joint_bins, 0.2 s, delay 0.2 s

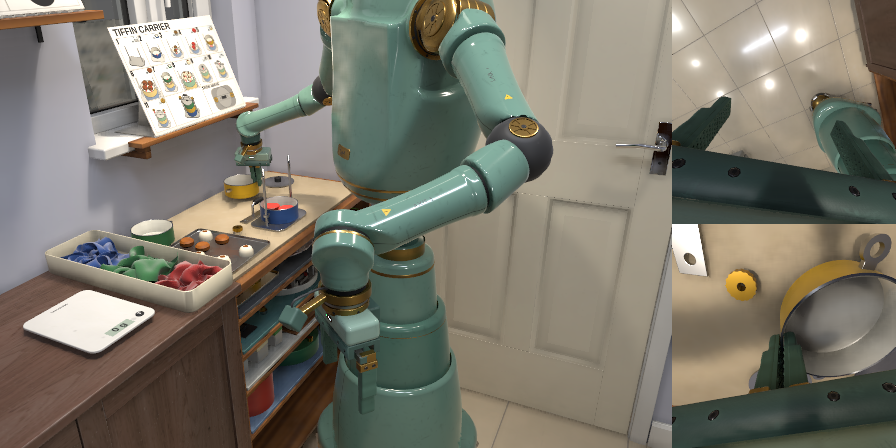R joints -17 42 23 64 59 -82 -67, 159 -669 844, -11 -18 -98, 85 -53 0, 3. L joints 20 62 -30 78 93 -91 30, 383 523 959, 0 0 -100, 0 -100 0, 110. Torso joints 508. Base. Camera 660 1142 1489, -36 -84 -40, -91 41 -3

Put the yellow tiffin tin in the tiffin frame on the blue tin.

124 129 131 136 132 121 133 0 128 128 128 128 128 128 128 255 128 128 128 128
